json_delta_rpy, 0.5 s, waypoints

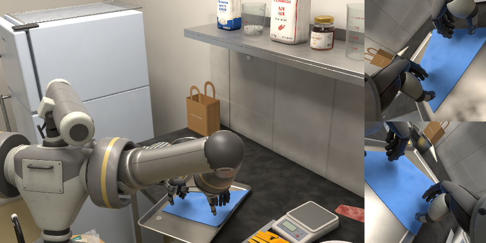R 374 -421 53, 2 -9 -100, 100 -9 3, 37, tips 12 15 104, 18 64 105, 3 64 105, -10 65 102, -23 66 92. L 405 -278 52, 6 6 -100, -85 52 -2, 36, tips 12 -15 104, 17 -64 105, 4 -64 105, -10 -64 102, -23 -66 91. Camera -757 -597 886, 89 22 -41, 21 -98 -5

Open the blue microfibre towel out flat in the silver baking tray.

{"right": {"position": {"x": -4.4, "y": 3.9, "z": -12.5}, "rotation": {"roll": 0.0, "pitch": 0.2, "yaw": 1.8}, "grip": 0.46, "thumb": {"thumb_x": 0.1, "thumb_y": -0.3, "thumb_z": 0.0}, "index": {"index_x": 0.0, "index_y": 0.4, "index_z": 0.0}, "middle": {"middle_x": 0.0, "middle_y": 0.1, "middle_z": 0.0}, "ring": {"ring_x": 0.0, "ring_y": 0.1, "ring_z": 0.0}, "little": {"little_x": 0.8, "little_y": 0.5, "little_z": -0.1}}, "left": {"position": {"x": 0.4, "y": 3.1, "z": -11.9}, "rotation": {"roll": 0.0, "pitch": -0.1, "yaw": -1.5}, "thumb": {"thumb_x": 0.3, "thumb_y": -0.3, "thumb_z": 0.0}, "index": {"index_x": 0.0, "index_y": -0.1, "index_z": 0.0}, "middle": {"middle_x": 0.0, "middle_y": -0.1, "middle_z": 0.0}, "ring": {"ring_x": 0.0, "ring_y": -0.2, "ring_z": 0.0}, "little": {"little_x": -0.1, "little_y": 0.5, "little_z": 0.0}}}
